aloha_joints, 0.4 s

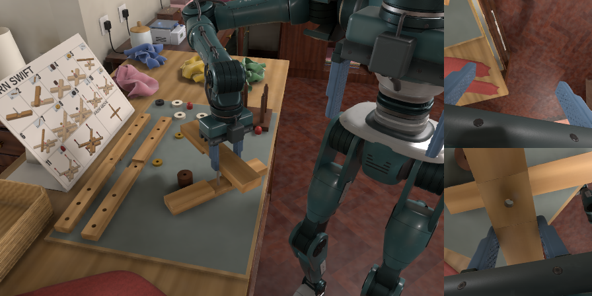R joints 71 57 -82 116 77 -87 -17, 401 -234 127, 0 0 -100, -97 26 0, 49. L joints 118 21 -95 72 -67 102 -127, 503 97 416, 0 0 -100, 0 100 0, 110. Torso joints 480. Base. Camera 890 199 645, -59 -54 -59, -67 74 0
[2.055, 0.360, -1.655, 1.264, -1.162, 1.788, -2.212, 1.00, 1.236, 0.995, -1.436, 2.016, 1.342, -1.513, -0.292, 0.45, 0.480, 0.000, 0.000, 0.000]

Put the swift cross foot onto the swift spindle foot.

[2.055, 0.361, -1.656, 1.265, -1.163, 1.787, -2.211, 1.00, 1.229, 0.989, -1.444, 2.018, 1.325, -1.517, -0.277, 0.36, 0.480, 0.000, 0.000, 0.000]
